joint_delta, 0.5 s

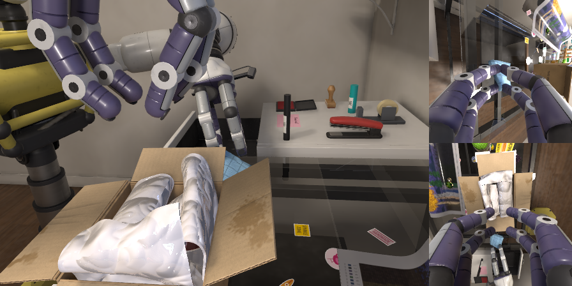R joints 128 29 -104 59 -65 108 17, 817 -369 1050, 0 0 -100, -97 -25 -1, 28, tips 30 -27 235, 29 27 234, -29 27 234, -29 -27 235. L joints 99 32 -86 108 -101 58 10, 766 -25 818, 41 -53 -75, 19 -75 63, 0, tips 29 9 235, 29 -10 235, -29 -12 235, -29 14 235. Torso joints 349. Camera 1032 -636 1125, -41 82 -40, 91 41 -7

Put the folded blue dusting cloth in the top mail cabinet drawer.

R500499500498500501499501t500500500i500501500m500501500r500500500 L479528501525487476501500t500475487i500536481m500535482r500465482
